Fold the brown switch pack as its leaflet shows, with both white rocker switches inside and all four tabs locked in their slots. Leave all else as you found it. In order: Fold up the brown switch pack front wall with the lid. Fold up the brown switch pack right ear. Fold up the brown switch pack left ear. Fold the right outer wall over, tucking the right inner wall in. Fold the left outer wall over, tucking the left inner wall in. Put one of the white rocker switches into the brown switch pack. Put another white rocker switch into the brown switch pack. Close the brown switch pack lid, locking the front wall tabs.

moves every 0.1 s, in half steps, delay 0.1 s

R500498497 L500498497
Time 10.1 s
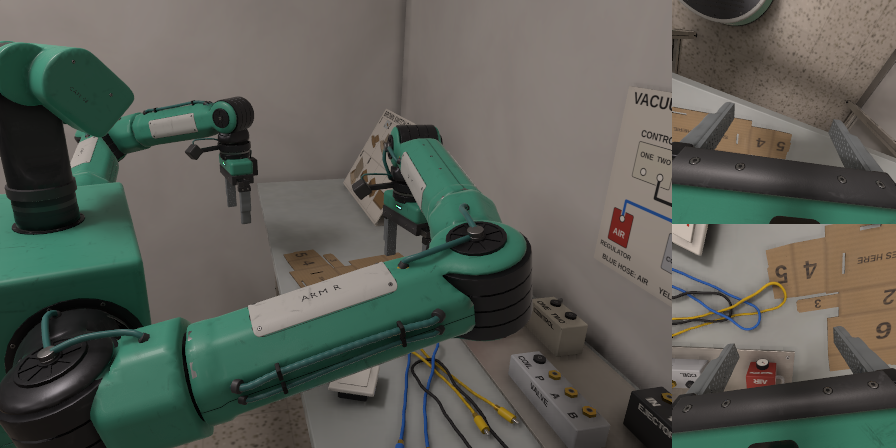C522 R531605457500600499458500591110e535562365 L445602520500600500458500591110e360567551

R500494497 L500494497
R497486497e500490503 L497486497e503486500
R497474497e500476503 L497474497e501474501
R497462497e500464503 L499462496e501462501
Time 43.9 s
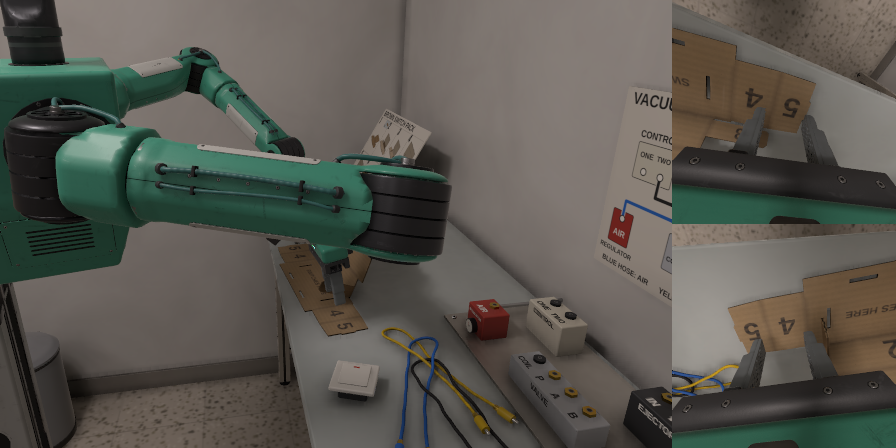C522 R500627465512599504468500595045e515549375 L474626548508600503464500593043e406529600

R510548472 L571486533500510500531
R503546492 L591508544e548514478
R500532500500500500497 L584522539500500500532e553518474
R498522499500500500500 L545542522
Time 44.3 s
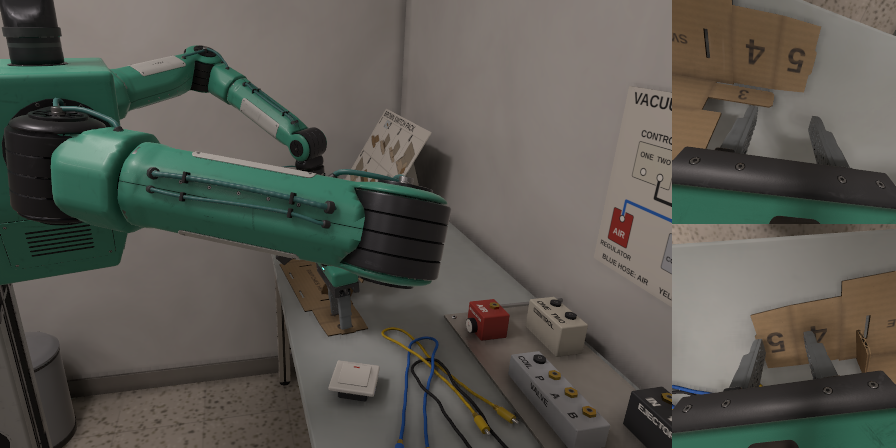C522 R502636462509600503468500595042e514553373 L491626556507600503468500595075e413530596

R496520499 L503556503501500496500
R496518499 L461542491503500491500
L438518483504500489500
L431502472505500487500e459492522
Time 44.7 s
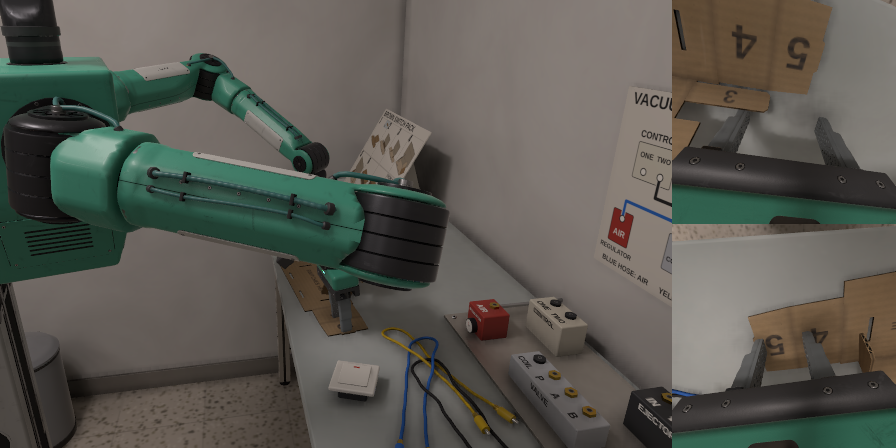C522 R502637462509600503468500595042e514553373 L486634555513599504468500595075e411534598

L435500461505500485500e469490515
R495518496 L447498444505500487500
L464500433503500491500
L486500425502500494500
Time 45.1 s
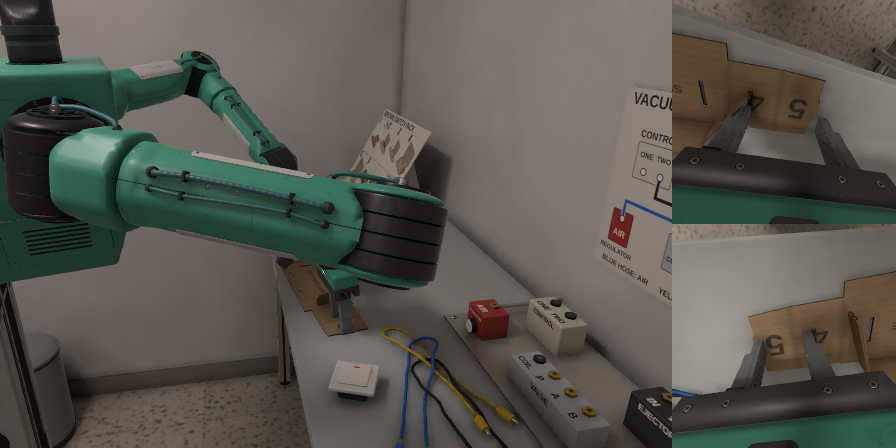C522 R502637462509600503468500595042e514553373 L475634544522597508468500595075e408534599

L505500424
L527498427e569504460
L546498435
L550498454
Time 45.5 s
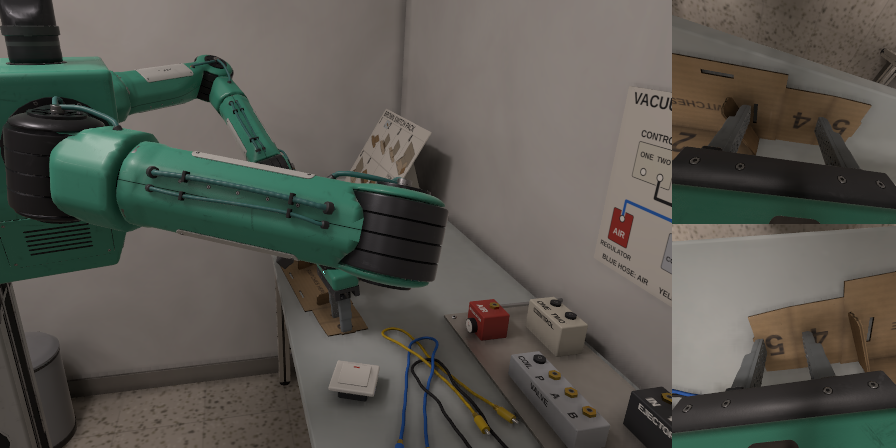C522 R502637462509600503468500595042e514553373 L480634529523597508468500595075e421536592

L539494473
L501462498
L468434514500500500471
L472438514499500504500e469458517
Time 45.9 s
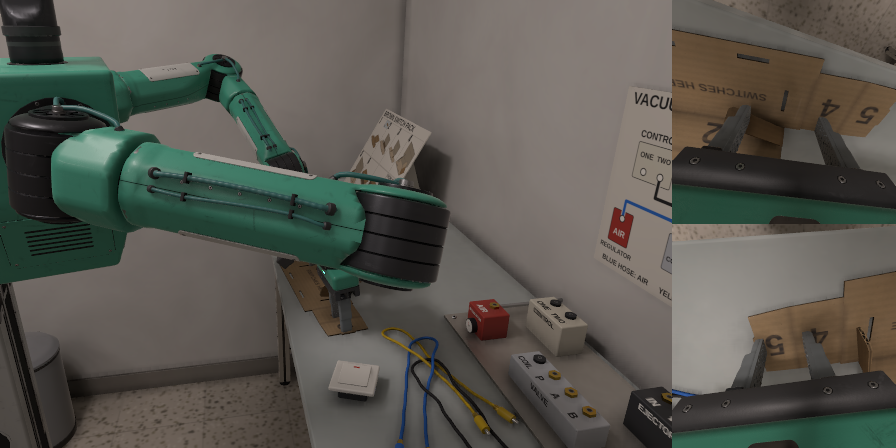C522 R502637462509600503468500595042e514553373 L481627528523597508468500595067e421532591

L496462507498502506500
L508498501498500506500
L504526499499500504494
L502540501
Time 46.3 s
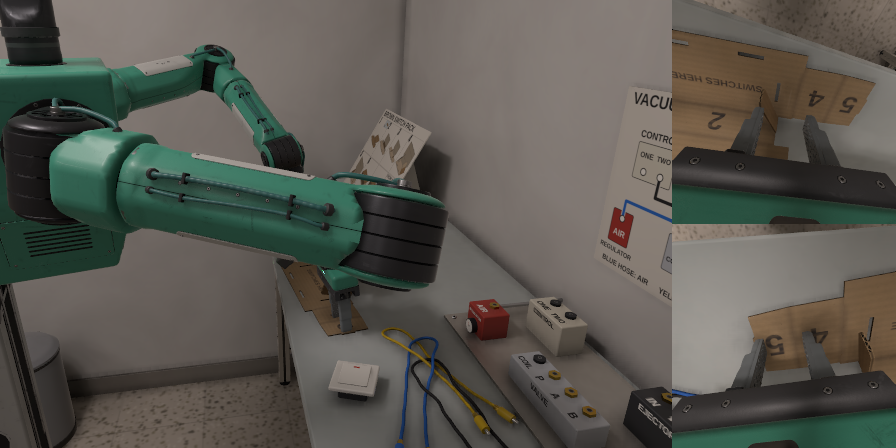C522 R502637462509600503468500595042e514553373 L481625528519598506468500595040e420530592

L501540496
L500522494
L499508497
hold
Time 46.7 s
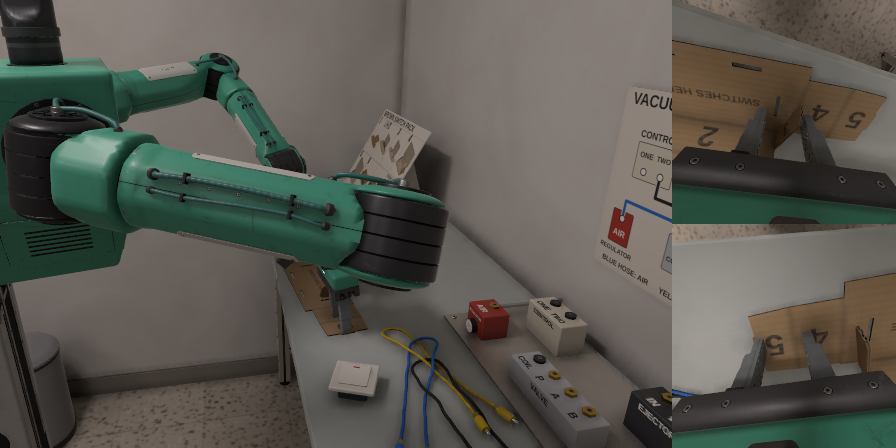C522 R502637462509600503468500595042e514553373 L481630528519598507468500595040e422534591

L500498500501500498472
hold
hold
hold
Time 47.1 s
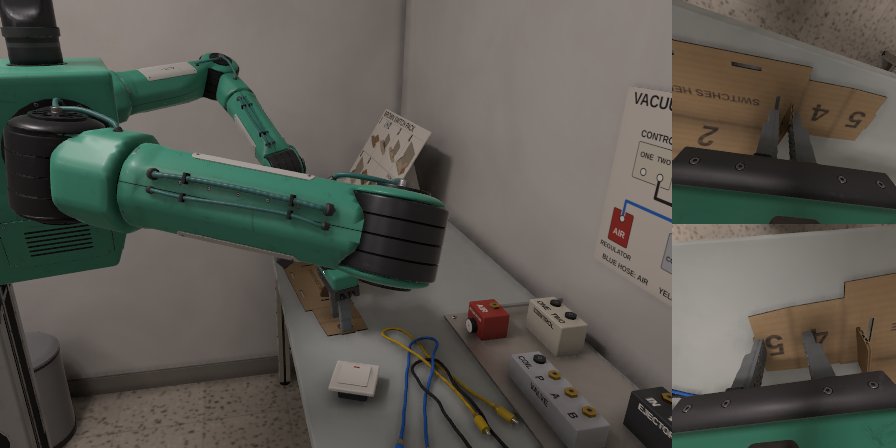C522 R502637462509600503468500595042e514553373 L481630528520598507468500595012e422534591

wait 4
L499500502
hold
hold
hold
L498500499500500500497
hold
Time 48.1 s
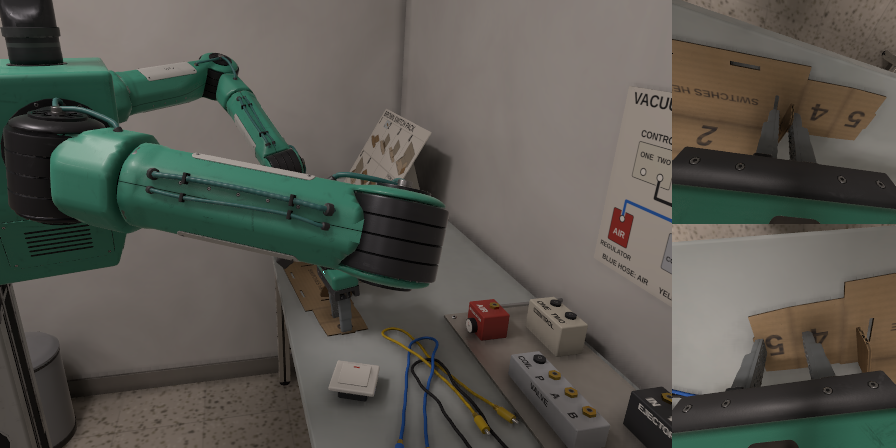C522 R502637462509600503468500595042e514553373 L481630528520598507468500595011e422534591

L500500500500500500497
hold
L499498502
hold
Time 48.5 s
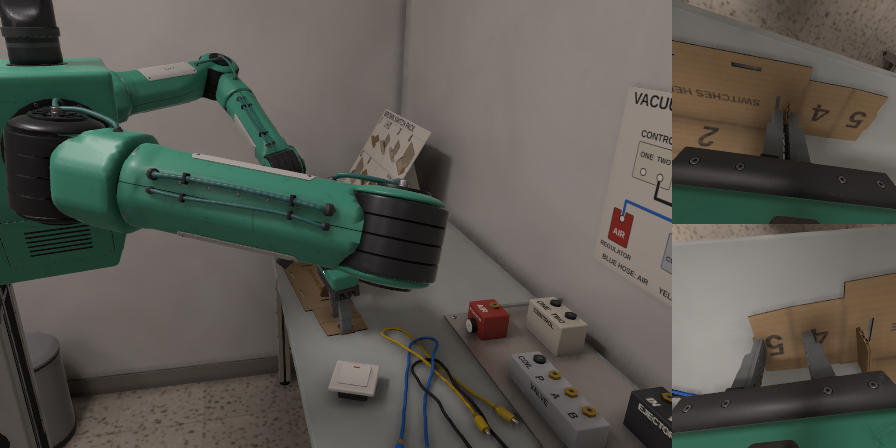C522 R502637462509600503468500595042e514553373 L481630528520598506469500595003e421534591

R495502496 L497506501502498501500
R495474496 L494520500e508506496
R501456484499500502497 L491528501
R512458464498500506500 L494528500
R519472445497500509500 L496524501
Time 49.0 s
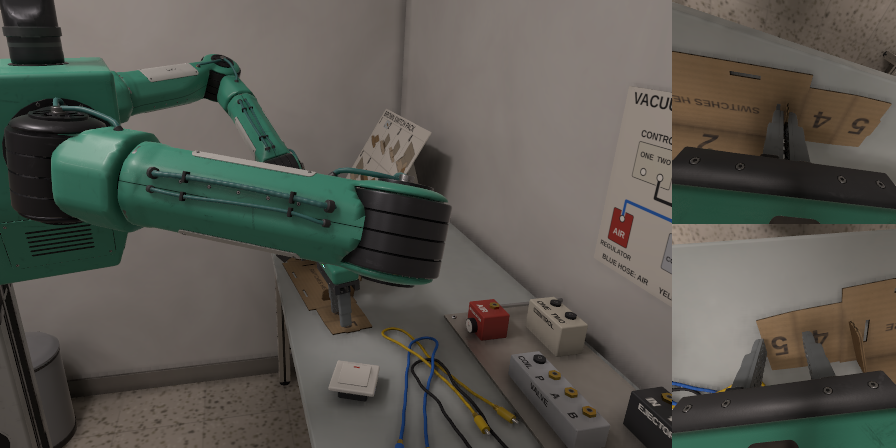C522 R502631459508600502468500595039e513550368 L481634528520598507469500595003e422536591

R523478440496500511497 L498524499
R518484453497500509500 L498520499
R510492478498500506497
hold
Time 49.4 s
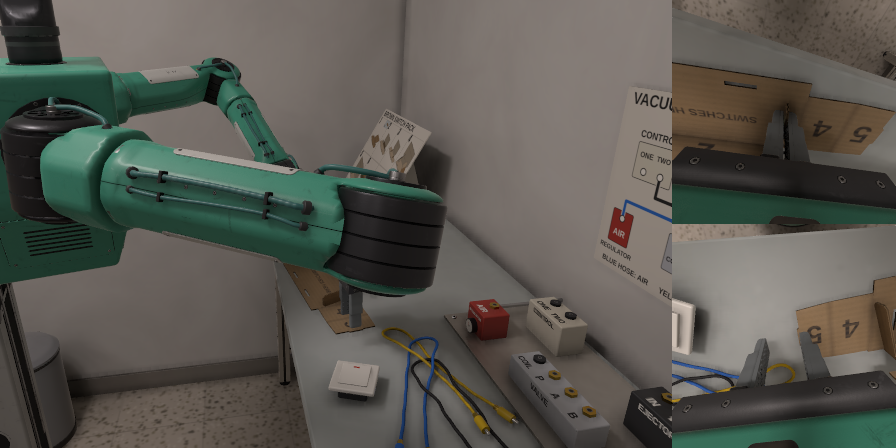C522 R506627449501600501468500595033e510547359 L480636528521598507468500595003e423537590

R499500502500500500497
hold
R500500500500500500497
R500500500
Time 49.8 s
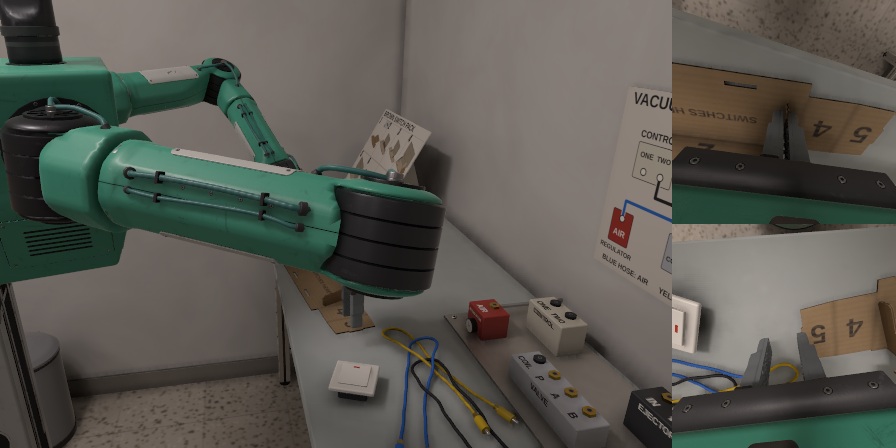C522 R507627449500600501468500595027e510547359 L480636528520598507468500595003e423537590

R499500502498500499497
hold
R500498500500500500497
hold
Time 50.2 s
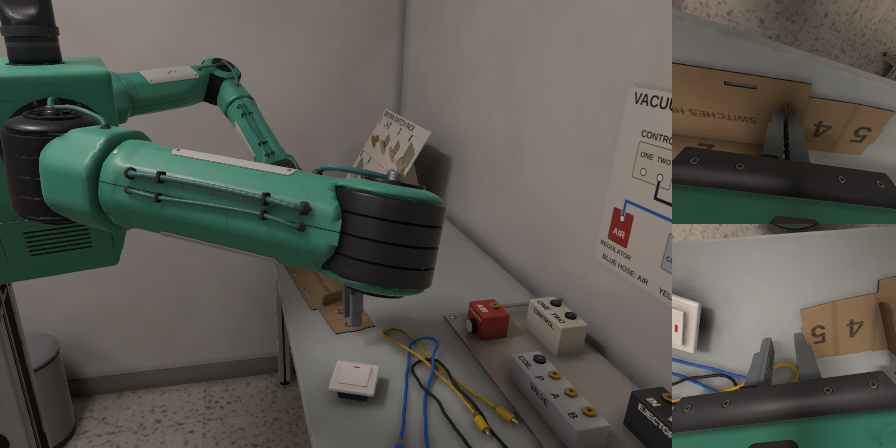C522 R507627449500600500468500595021e510547359 L480636528520598507468499595003e423537590

R498500499500500500497
hold
R500500500500500500496
R507512504500496500500
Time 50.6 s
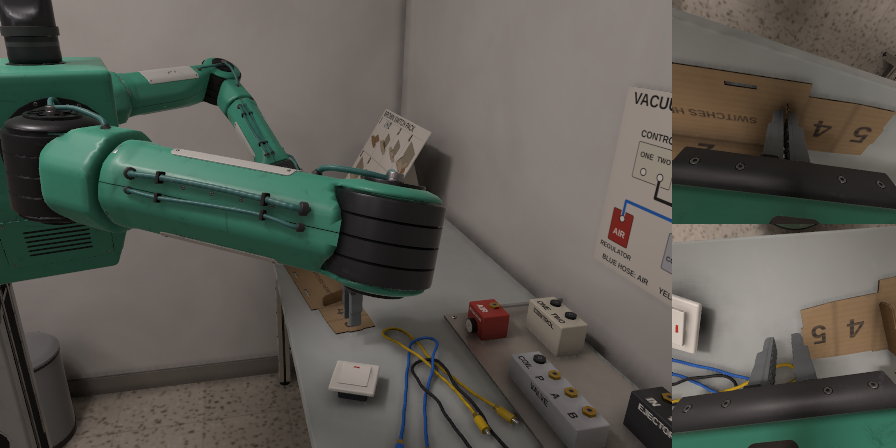C522 R506627449500600500468500595014e510547359 L480636528520598507468499595003e423537590

R516530508499492502500
R518542510499490502500
R516542510499490502500
R510534508
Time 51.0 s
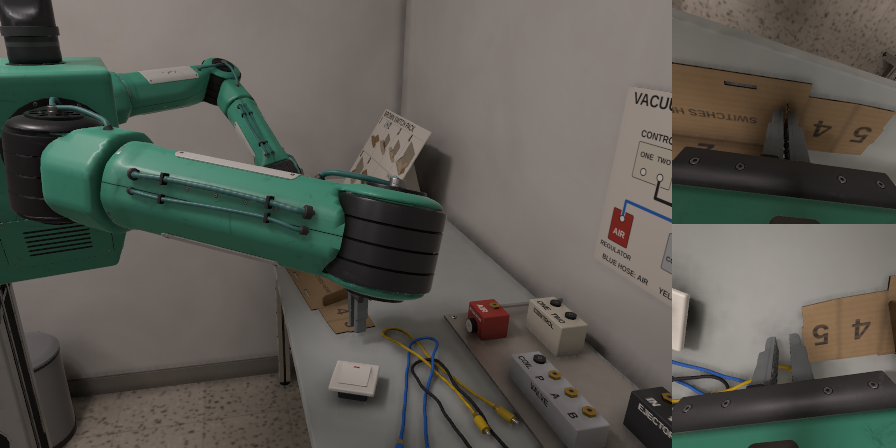C522 R510634450499600500463500593014e511551362 L480636528520598507468499595003e423537590

R505526504500498500500
R498516506
R494510513
R492506516
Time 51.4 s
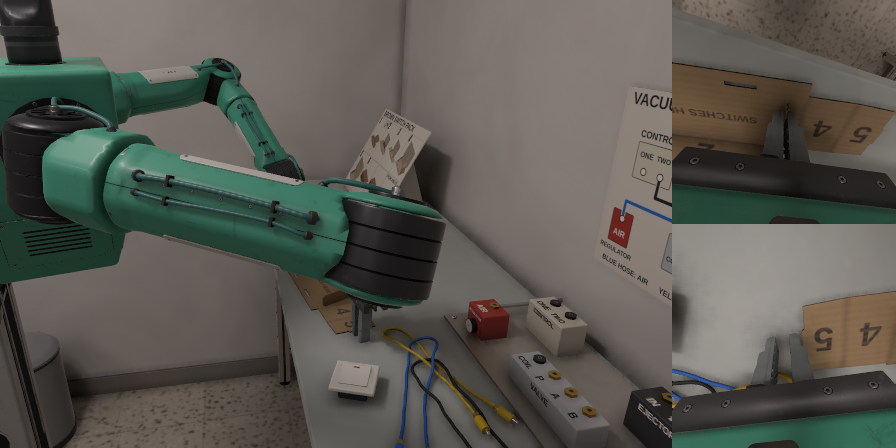C522 R511638451499600499461500592013e511552364 L480636528520598507468499595003e423537590

R494504513503498499500
R496494511506498489500e501494503
R494484511509500480500e500486494
R493470514512502477500
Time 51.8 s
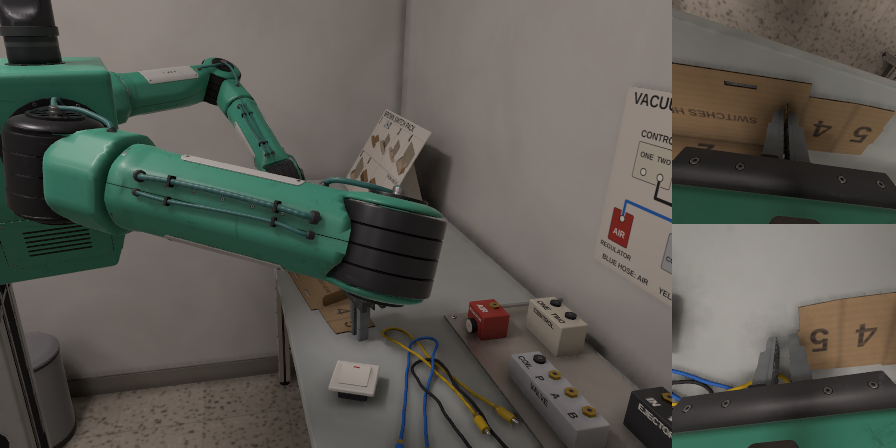C522 R510637452505600501461501592012e511551364 L480636528520598508468499595003e423537590

R490460518515502475500
R487460525511504480500
R483468537505506491500
R482484547
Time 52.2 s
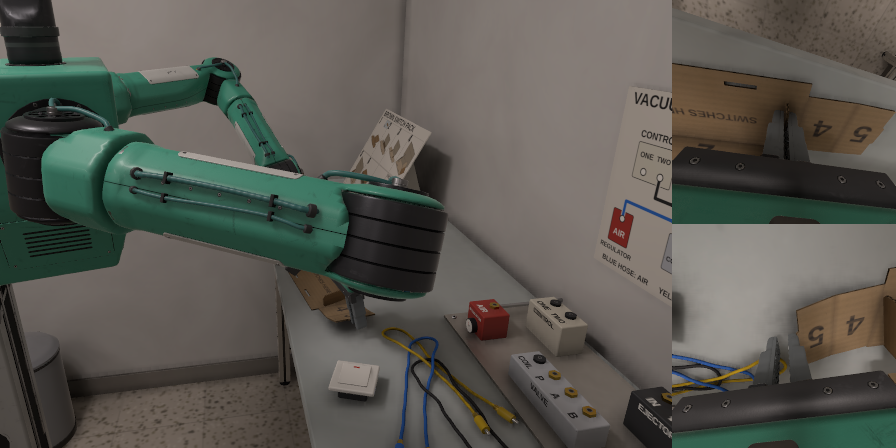C522 R510630454521598506465502594011e512549364 L480636528520598508469499595003e423537590

R481498550503500503500
R484510541
R488518530
R492524516
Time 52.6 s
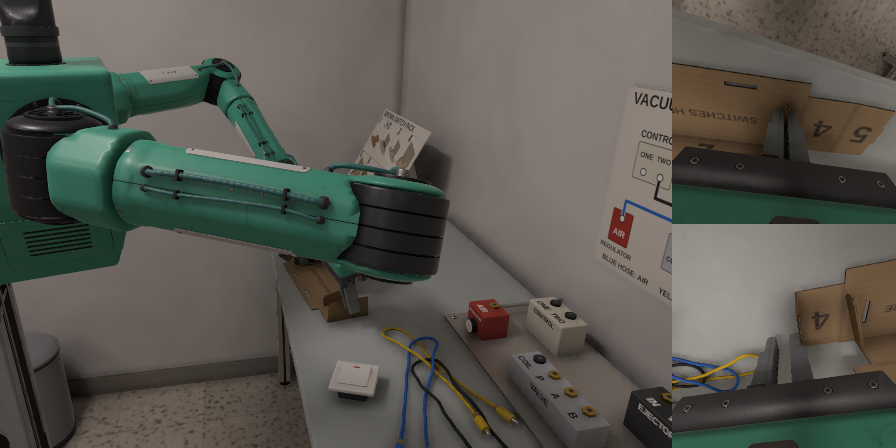C522 R506630463520598507466500594013e514551372 L480636528520598507468499595003e423537590

R497526501
R497510501
R494482511499500502507
R490464522
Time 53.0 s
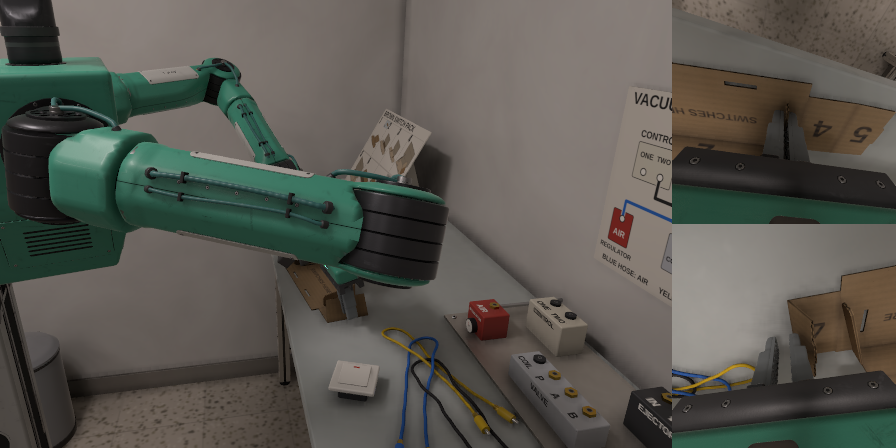C522 R506633464520598507466500594013e514552374 L480636528520598507468499595003e423537590

R488460530499500504508
R486468535
R484476541499500502507
R482486545
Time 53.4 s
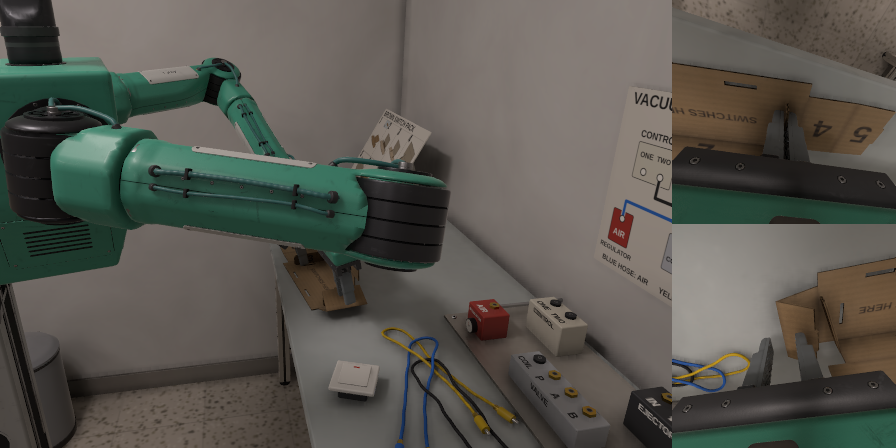C522 R504626470518598506466501594033e516549380 L480636528520598507468499595003e423537590

R482496547502500501507
R482504545
R484508541
R484512541
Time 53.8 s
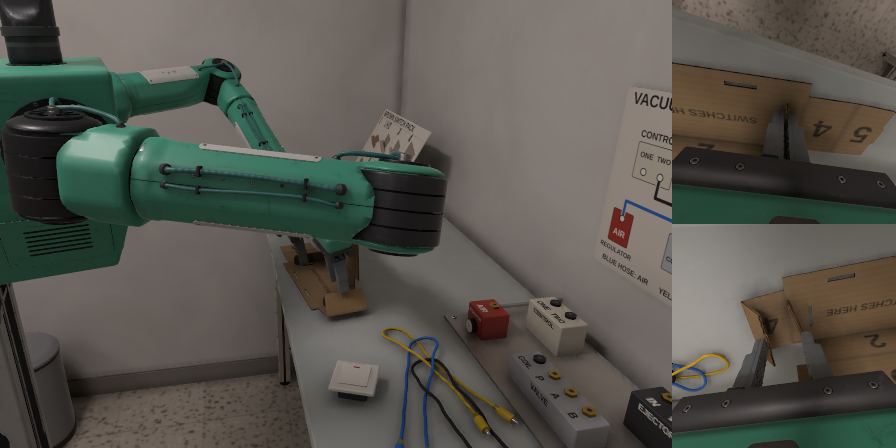C522 R500625479517598506466500594041e517551390 L480636528520598507468499595003e423537590

R484518539500500500493e501508547
R488516528
R496508511500500500493
R501504498
